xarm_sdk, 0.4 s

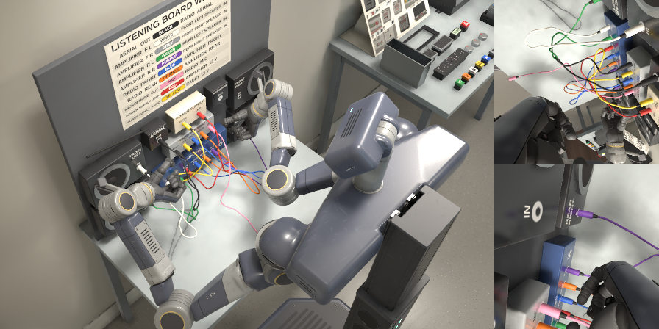R 592 -93 242, 50 79 -35, 0 -40 -92, 12, tips 18 28 107, 18 66 107, 7 43 74, -10 40 66, -21 39 59. L 476 190 412, 22 -97 13, 10 15 98, 12, tips 18 -28 106, 17 -67 108, 6 -44 74, -10 -40 66, -21 -39 59. Base. Camera -272 718 1571, 42 -45 -79, -71 -70 2
right.set_servo_cartesian([591.7, -92.6, 242.4, -110.8, -11.6, -28.2])
right.set_gripper_position(104)
right.move_thumb(17.8, 27.9, 106.6)
right.move_index(17.6, 66.3, 107.5)
right.move_middle(6.6, 43.1, 74.4)
right.move_ring(-9.6, 40.2, 65.8)
right.move_little(-21.3, 38.8, 59.4)
left.set_servo_cartesian([476.3, 190.0, 411.7, 82.7, 7.4, 11.8])
left.set_gripper_position(107)
left.move_thumb(17.5, -27.9, 106.5)
left.move_index(17.4, -66.6, 107.8)
left.move_middle(6.1, -43.6, 73.8)
left.move_ring(-9.9, -40.2, 65.9)
left.move_little(-21.5, -39.2, 59.4)
base.move(0.0, 0.0, 0.0)

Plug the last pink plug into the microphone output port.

right.set_servo_cartesian([579.8, -105.9, 248.2, -110.9, -11.6, -28.0])
right.move_thumb(17.7, 28.6, 106.9)
right.move_index(17.6, 66.2, 107.5)
right.move_middle(6.6, 43.2, 74.5)
right.move_ring(-9.7, 40.1, 65.7)
right.move_little(-21.6, 39.1, 59.0)
left.set_servo_cartesian([476.2, 190.0, 411.8, 82.7, 7.5, 11.8])
left.set_gripper_position(111)
left.move_thumb(16.8, -27.7, 106.6)
left.move_index(17.3, -66.5, 107.7)
left.move_middle(6.2, -43.2, 73.7)
left.move_ring(-9.9, -40.2, 65.7)
left.move_little(-21.3, -38.7, 59.0)
